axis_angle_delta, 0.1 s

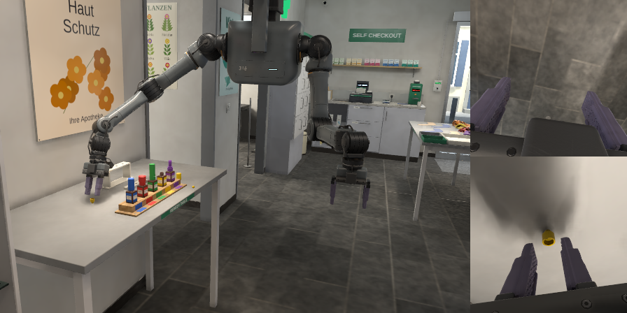R 466 -602 926, 40 5 -91, -13 99 0, 32. L 465 420 1026, 0 0 -100, 0 -100 0, 94. Base. Camera 1745 386 1473, -93 -27 -24, -29 96 3

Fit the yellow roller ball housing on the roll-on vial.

right position: 0.4 0.1 -0.9; rotation: -0.10 -0.22 0.97 0.1
left position: 0.0 0.0 0.0
base: 0.0 0.0 0.0
